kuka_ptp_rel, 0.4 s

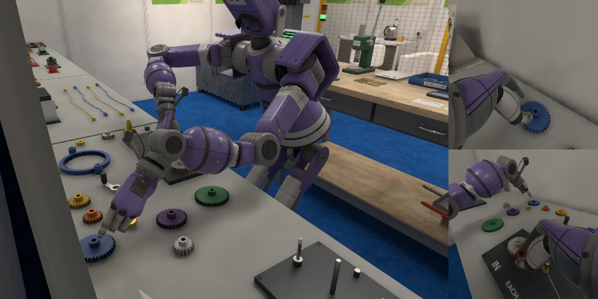R joints 111 53 -103 123 -114 28 -119, 421 -7 59, -28 49 -82, 87 49 0, 10, tips 15 29 124, 15 62 125, 7 44 64, -10 42 56. L joints 77 15 -10 65 2 -65 70, 759 277 73, 48 -33 -81, -58 -81 -1, 23, tips 15 -20 124, 15 -73 126, 6 -44 74, -10 -41 66. Torso joints 403. Camera 898 915 539, -53 -74 -42, -82 58 1

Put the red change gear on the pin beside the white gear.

R: PTP_REL {A1 -2.05, A2 -0.46, A3 -0.21, A4 -1.11, A5 -2.04, A6 -1.01, A7 0.13}
R: GRIP(0.0)
L: GRIP(23.1)
